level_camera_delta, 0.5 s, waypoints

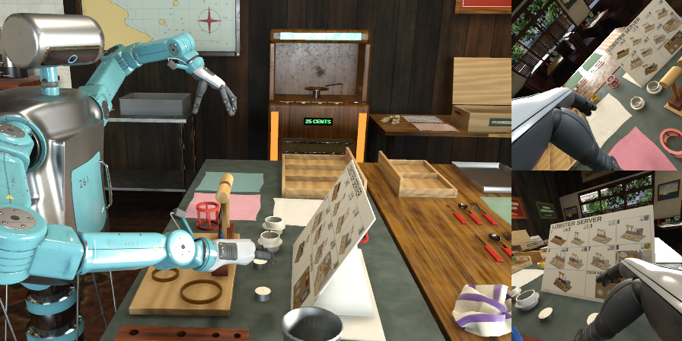R -24 485 955, 13 61 78, 99 -13 -7, 96, tips 15 -12 123, 21 102 125, 4 106 125. L -131 248 1484, 0 100 0, -99 0 16, 96, tips 15 12 123, 21 -106 124, 4 -106 125. Base. Camera 601, 0 28 96, 100 -1 0

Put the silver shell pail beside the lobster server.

R563468361435507499500t500500500i500504499m500500500 L500500500 B500500500
